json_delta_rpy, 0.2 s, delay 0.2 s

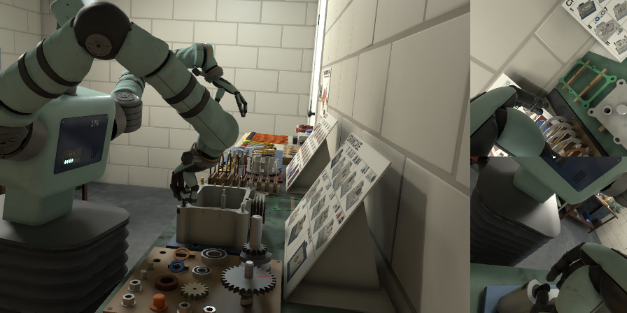R 397 -28 962, 0 0 -100, -84 54 0, 8, tips 15 25 91, 15 54 92, 5 37 62. L 352 424 1132, 0 0 -100, -99 -16 0, 81, tips 13 10 103, 18 -89 104, 3 -90 105. Camera 741 -872 1241, -26 95 -18, 96 28 6

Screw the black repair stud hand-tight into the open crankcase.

{"right": {"position": {"x": 0.2, "y": 0.2, "z": -0.1}, "grip": 0.03, "thumb": {"thumb_x": 0.0, "thumb_y": 3.5, "thumb_z": 0.3}, "index": {"index_x": 1.0, "index_y": -5.4, "index_z": 0.1}}, "left": {"position": {"x": 0.5, "y": -0.2, "z": -0.1}}}
